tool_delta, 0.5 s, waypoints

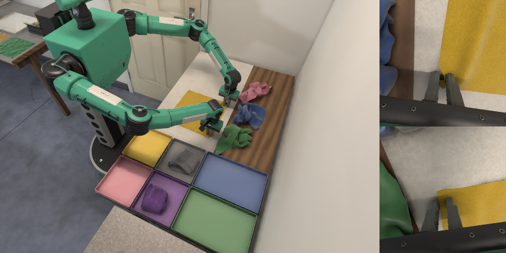R 112 1000 729, -3 100 2, -88 -3 47, 14. L 225 1000 950, -3 100 1, -88 -4 47, 13. Base. Camera 1013, 0 79 61, 100 0 0

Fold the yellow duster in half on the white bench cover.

R501508504497500500493 L500508502497500500493 B500500500
